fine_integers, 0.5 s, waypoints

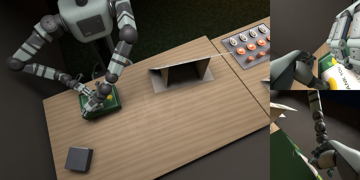R 462 -153 876, 67 46 -58, 45 37 81, 13, tips 13 34 104, 18 60 105, 4 60 105, -11 61 102. L 557 -186 884, 8 -28 -96, -28 91 -29, 70, tips 12 2 104, 18 -80 106, 4 -81 105, -11 -81 102. Base. Camera 863 42 1732, -36 7 -93, 35 93 -6
46160,-15305,87618,10910,22058,11015,1321,1331,3411,10394,1772,5965,10545,380,6018,10515,-1074,6055,10216,55729,-18608,88391,-4601,30319,-4485,6955,1218,160,10435,1776,-8039,10559,372,-8073,10532,-1092,-8075,10246,0,0,0

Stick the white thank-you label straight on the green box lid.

46204,-15281,87007,10907,22064,11014,1294,1391,3395,10367,1777,5983,10549,380,6023,10511,-1074,6060,10213,55738,-18608,88327,-4603,30314,-4511,7122,1318,360,10435,1767,-7971,10548,380,-8028,10543,-1087,-8021,10241,-13,3,-1
